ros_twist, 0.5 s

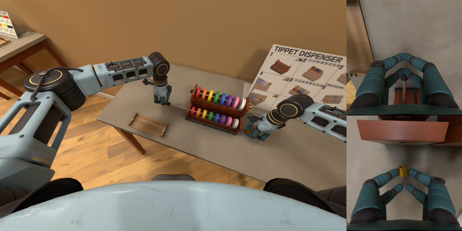R 351 -388 16, 2 5 -100, 95 -32 0, 18, tips 19 -18 130, 19 16 130, -19 11 128, -19 -10 129. L 512 54 55, 0 0 -100, 94 -35 0, 0, tips 19 4 130, 19 -6 131, -19 -5 130, -19 5 130. Base. Head 0 58. Camera 122 -2 542, 53 0 -85, 0 -100 0

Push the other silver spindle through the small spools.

right_twist: {linear: {x: 0.000, y: 0.000, z: 0.000}, angular: {x: 0.00, y: 0.00, z: 0.00}}
right_gripper: {position: 0.003}
right_thumb: {thumb_x: 0.000, thumb_y: 0.000, thumb_z: 0.000}
right_index: {index_x: 0.000, index_y: 0.000, index_z: 0.000}
right_middle: {middle_x: 0.000, middle_y: 0.000, middle_z: 0.000}
right_ring: {ring_x: 0.000, ring_y: 0.000, ring_z: 0.000}
left_twist: {linear: {x: -0.007, y: -0.021, z: 0.000}, angular: {x: 0.00, y: 0.00, z: 0.00}}
left_gripper: {position: 0.000}
left_thumb: {thumb_x: 0.000, thumb_y: 0.000, thumb_z: 0.000}
left_index: {index_x: 0.000, index_y: 0.000, index_z: 0.000}
left_middle: {middle_x: 0.000, middle_y: 0.000, middle_z: 0.000}
left_ring: {ring_x: 0.000, ring_y: 0.000, ring_z: 0.000}
cmd_vel: {linear: {x: 0.000, y: 0.000}, angular: {z: 0.000}}
head: {pan: 0.00, tilt: 0.00}
